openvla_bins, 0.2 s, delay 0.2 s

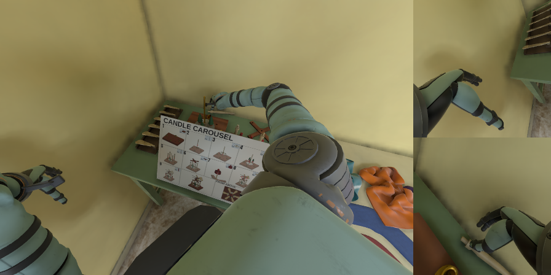R 31 -200 886, -23 41 88, 4 -90 43, 30, tips 12 18 105, 20 60 106, 5 61 105. L -407 134 381, -4 62 78, 66 61 -45, 81, tips 13 10 103, 18 -89 104, 3 -90 105. Base. Head -41 49. Camera 627, 4 -62 -78

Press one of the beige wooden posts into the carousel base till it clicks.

129 133 134 129 129 129 74 129 132 127 127 124 127 128 126 128 128 128 128 128 128 128 255 128 128 128 128 128 128 128 128 128 128 128 128 128 128
